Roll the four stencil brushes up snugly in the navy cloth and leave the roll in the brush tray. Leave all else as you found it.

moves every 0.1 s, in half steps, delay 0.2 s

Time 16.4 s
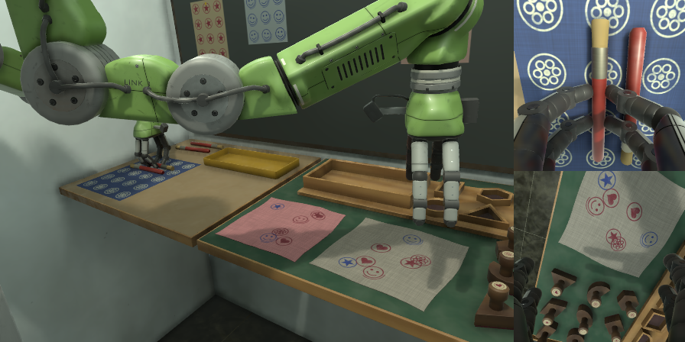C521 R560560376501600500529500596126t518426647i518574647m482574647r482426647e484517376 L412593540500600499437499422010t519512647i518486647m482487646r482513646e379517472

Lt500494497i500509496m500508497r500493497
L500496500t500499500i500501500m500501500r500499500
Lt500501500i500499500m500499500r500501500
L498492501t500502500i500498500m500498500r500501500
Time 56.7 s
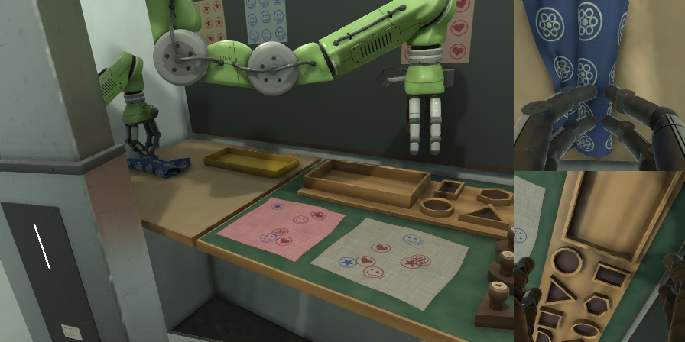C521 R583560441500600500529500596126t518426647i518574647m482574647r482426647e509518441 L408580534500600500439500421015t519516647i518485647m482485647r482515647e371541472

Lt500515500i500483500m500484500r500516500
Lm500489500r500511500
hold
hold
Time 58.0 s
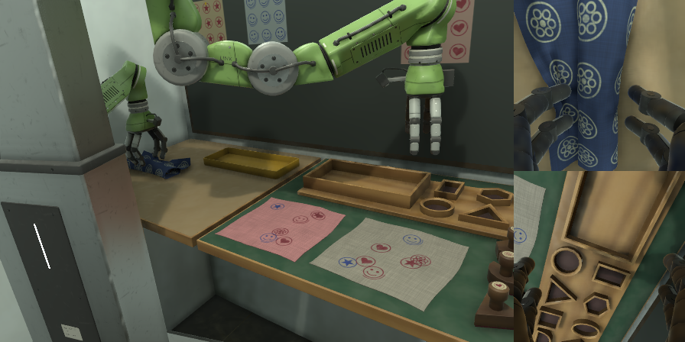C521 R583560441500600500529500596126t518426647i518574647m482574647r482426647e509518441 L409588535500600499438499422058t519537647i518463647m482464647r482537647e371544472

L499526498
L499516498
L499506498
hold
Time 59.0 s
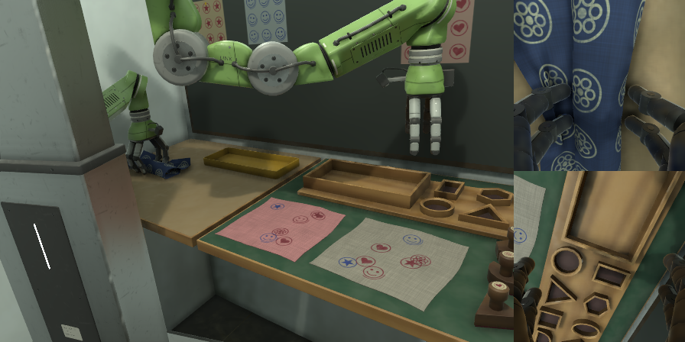C521 R583560441500600500529500596126t518426647i518574647m482574647r482426647e509518441 L409593535500600500438500422056t519536647i518464647m482464647r482536647e370546471

Lt500494500i500505500m500505500r500495500
Lt500494500i500505500m500505500r500495500
Lt500493500i500506500m500505500r500495500
Lt500493499m500506500r500495500
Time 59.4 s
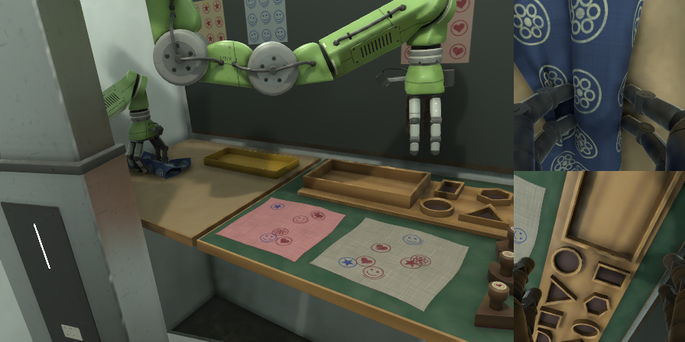C521 R583560441500600500529500596126t518426647i518574647m482574647r482426647e509518441 L409593535500600500438500422047t519531648i518468647m482468647r482531647e370546471

L497500500t500497499r500494500
Li500502499m500506499r500499499
Lt500495499i500505499m500505499r500496499
Lt500491497i500511497m500510497r500490497
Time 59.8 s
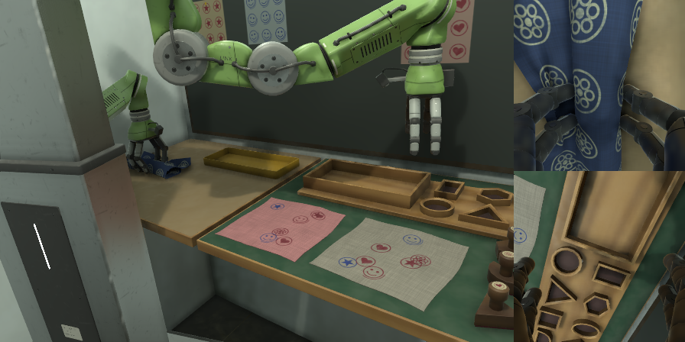C521 R583560441500600500529500596126t518426647i518574647m482574647r482426647e509518441 L409593535500600500438500422044t519529647i518468647m482469647r482530647e370546471

Lt500488496i500515496m500514496r500485496
Lt500488497
L498500501r500487497
hold
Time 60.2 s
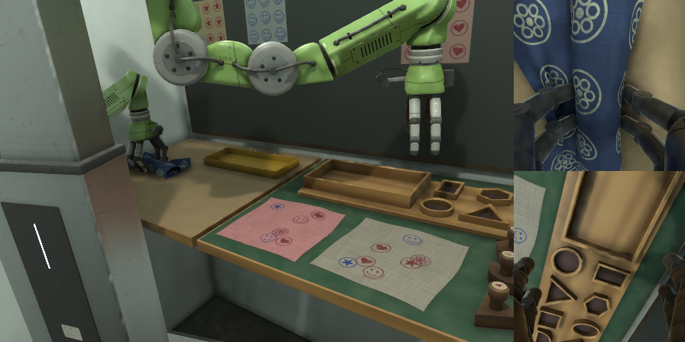C521 R583560441500600500529500596126t518426647i518574647m482574647r482426647e509518441 L409593535500600500438500422041t519527646i518469647m482471646r482528646e370546471

hold
L500500500
hold
hold
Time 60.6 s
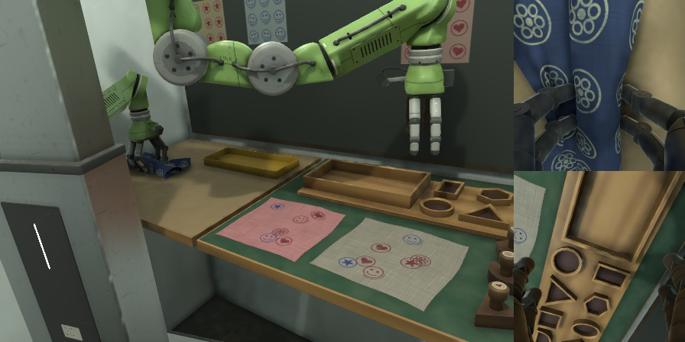C521 R583560441500600500529500596126t518426647i518574647m482574647r482426647e509518441 L409593535500600500438500422042t519527647i518469647m482471646r482528646e371546471

hold
L497498500
hold
L497496500
L499496498
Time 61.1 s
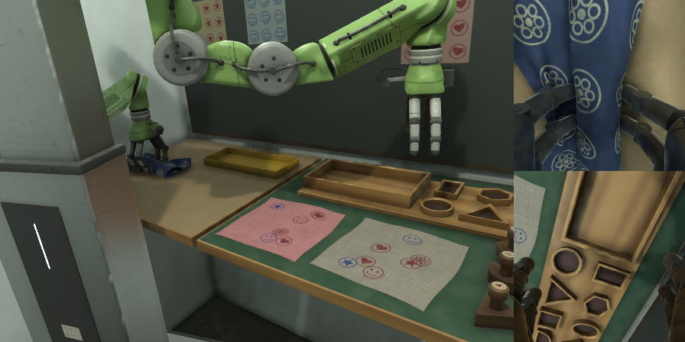C521 R583560441500600500529500596126t518426647i518574647m482574647r482426647e509518441 L409593536500600500438500422042t519527647i518469647m482471646r482528646e371546471

L499494498
hold
L497494500
L497494500
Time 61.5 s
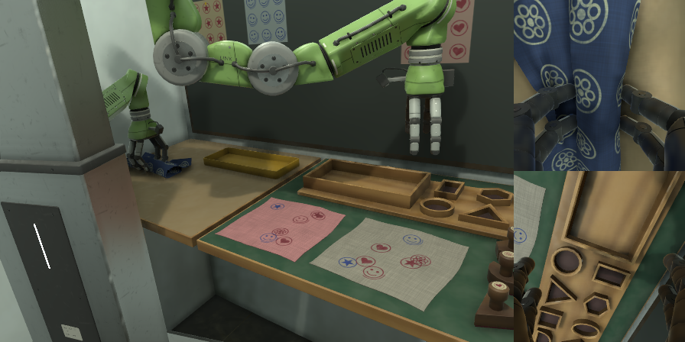C521 R583560441500600500529500596126t518426647i518574647m482574647r482426647e509518441 L410592536500600500438500422042t519527647i518469647m482471646r482528646e371546471

L499494498
L499494498
L498494501
L498494501
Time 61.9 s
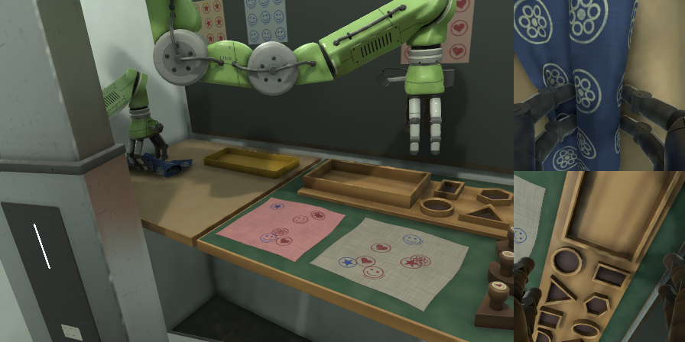C521 R583560441500600500529500596126t518426647i518574647m482574647r482426647e509518441 L410591535500600500438500422042t519527647i518469647m482471646r482528646e371545471

L497492500
L498492497
L499490498
L499488498
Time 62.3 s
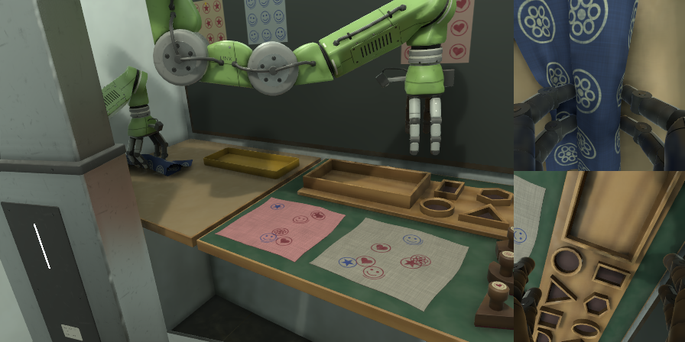C521 R583560441500600500529500596126t518426647i518574647m482574647r482426647e509518441 L410590536500600500438500422042t519527647i518469647m482471646r482528646e371545472

L497490500
hold
L497498500
hold
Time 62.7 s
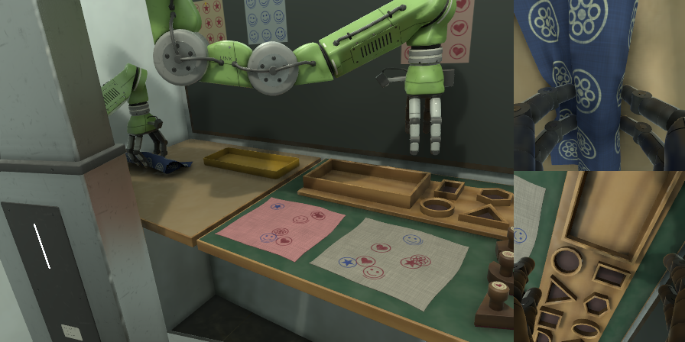C521 R583560441500600500529500596126t518426647i518574647m482574647r482426647e509518441 L410588536500600500438500422042t519527647i518469647m482471646r482528646e371545472

hold
L502482496
L508464494
L511456492
L513458488
L524464483
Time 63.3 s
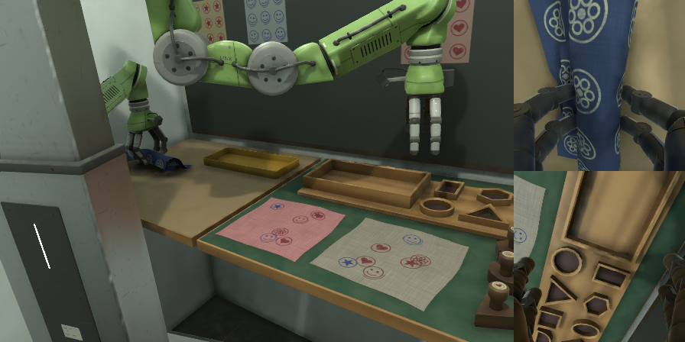C521 R583560441500600500529500596126t518426647i518574647m482574647r482426647e509518441 L411583535500600500438500422042t519527647i518469647m482471646r482528646e372543473

L536470474
L552480463
L564486455499502498500
L573490451
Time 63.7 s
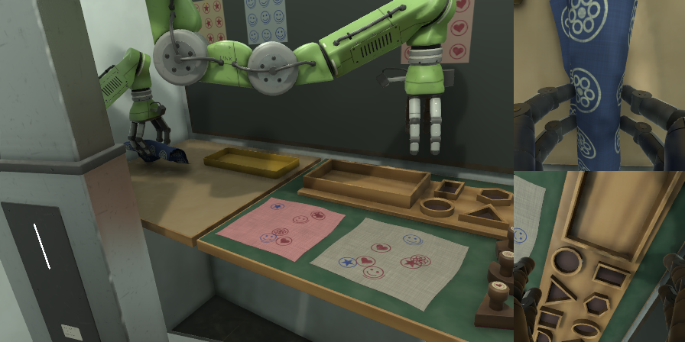C521 R583560441500600500529500596126t518426647i518574647m482574647r482426647e509518441 L417577531500600500438500422042t519527647i518469647m482471646r482528646e372540474

L576490448
L577492445
L575494447
L575496447
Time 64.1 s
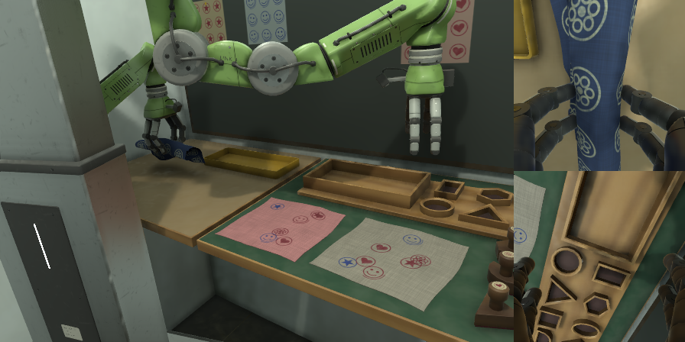C521 R583560441500600500529500596126t518426647i518574647m482574647r482426647e509518441 L433575521500600500437500422042t519527647i518469647m482471646r482528646e376540478

L578498447
L578502447
L576504448
L573506451
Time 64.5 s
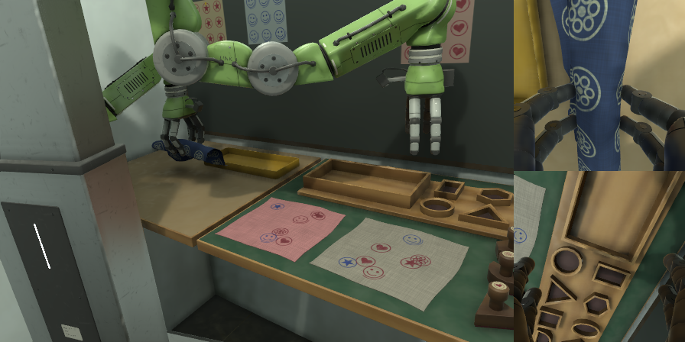C521 R583560441500600500529500596126t518426647i518574647m482574647r482426647e509518441 L449574510500600500437500422042t519527647i518469647m482471646r482528646e385540480

L572506456
L564508479
L556508507
L546512526
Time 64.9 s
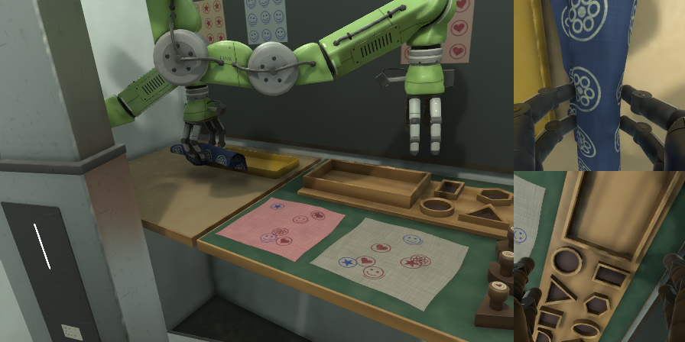C521 R583560441500600500529500596126t518426647i518574647m482574647r482426647e509518441 L464576500499600500437500422042t519527647i518469647m482471646r482528646e396541482

L538514537
L532516538
L529516538t500492498i500510498m500511498r500490498
L527516537t500495499i500506499m500506499r500494499
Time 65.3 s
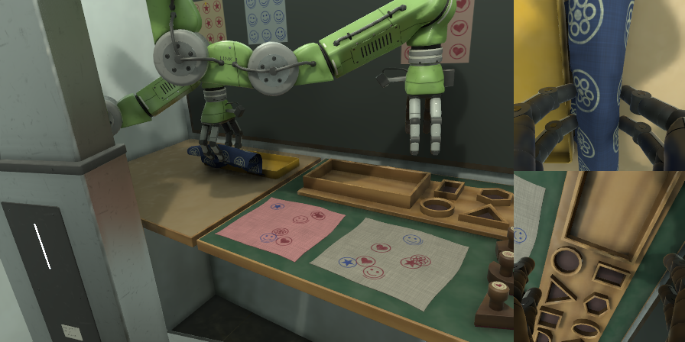C521 R583560441500600500529500596126t518426647i518574647m482574647r482426647e508518441 L474579506500600499437499422025t519519645i518478645m482478645r482520645e405541485

L524512534t500503502i500496503m500496503r500504503
L515506521t500501502i500499503m500499503r500501503
Lt500500503r500500503
Lt500497501i500503501m500503501r500497501
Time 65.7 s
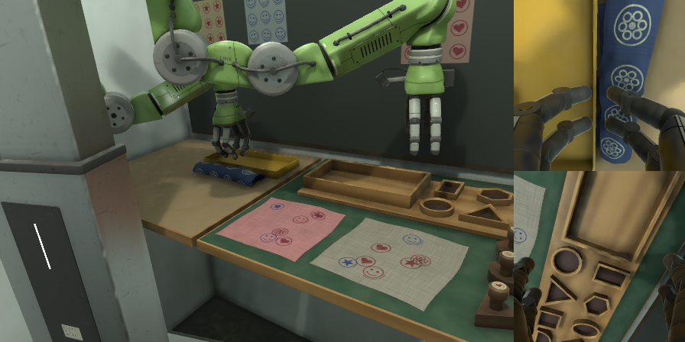C521 R583560441500600500529500596126t518426647i518574647m482574647r482426647e508518441 L480582513500600499437499422018t519516645i518482645m482483645r482516645e410539489

L497498500500500500500t500496500i500504500m500504500r500495500
Lt500494500i500505500m500505500r500494500
Li500505500m500505500r500494500
Lt500495500i500505500m500505500r500495500
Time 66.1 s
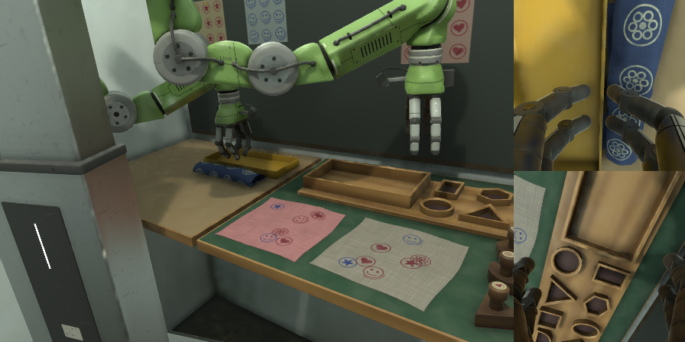C521 R583560441500600500529500596126t518426647i518574647m482574647r482426647e508518441 L480582514500600499437499422013t519514647i518484646m482485646r482514647e410539489

Lt500495500i500505500m500505500r500494500
L493498493t500506500i500497500m500496500r500506500
L481498484t500513500i500490500m500489500r500513500
L471498476t500518500i500484500m500484500r500518500
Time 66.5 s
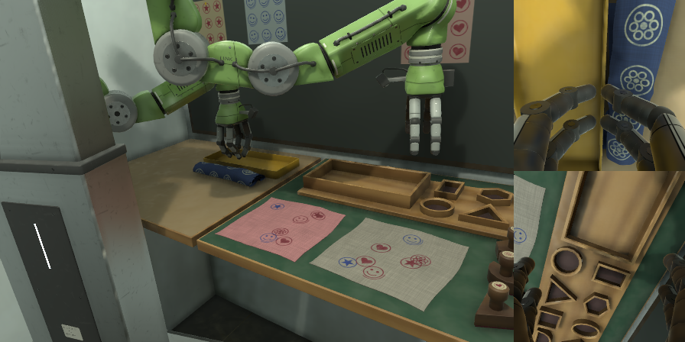C521 R583560441500600500529500596126t518426647i518574647m482574647r482426647e508518441 L480582514500600499437499422001t519507647i518490647m482490647r482507647e410539488

L466498473t500518500i500482500m500482500r500519500
L465500471502498499500t500518500i500481500m500481500r500519500
L469502473t500517500i500482500m500482500r500518500
L473506475
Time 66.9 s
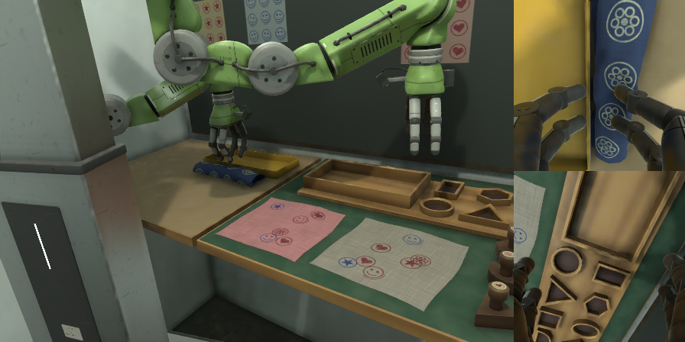C521 R583560441500600500529500596126t518426647i518574647m482574647r482426647e508517441 L475582509500600500437500422039t519528647i518473647m482473647r482527647e403542485

L478510479
L482510486
L490506493
L495500496
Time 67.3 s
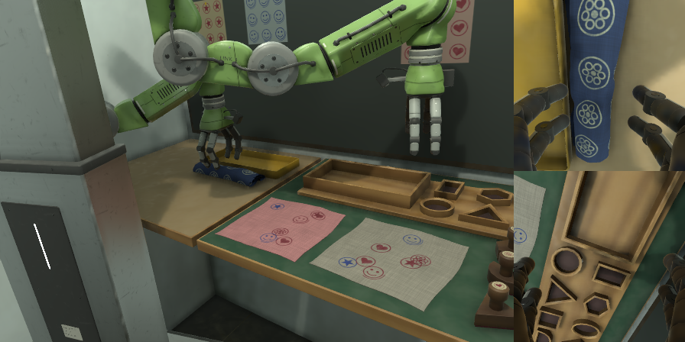C521 R583560441500600500529500596126t518426647i518574647m482574647r482426647e509518441 L470584504501600500438501422067t519542647i518459647m482459647r482541647e398544483

hold
hold
hold
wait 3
L504512499t500496500i500504500m500504500r500496500
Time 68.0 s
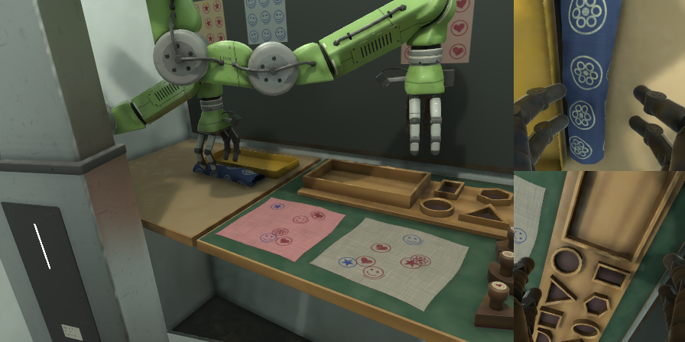C521 R583560441500600500529500596126t518426647i518574647m482574647r482426647e509518441 L469584504500600500438500422068t519542647i518458647m482458647r482542647e398544483

L510524503t500497500i500505500m500505500r500495500
L512528506t500498500i500502500m500502500r500498500
L511522509500500500500t500498500i500503500m500503500r500497500
L507522510i500501500m500501500r500500499
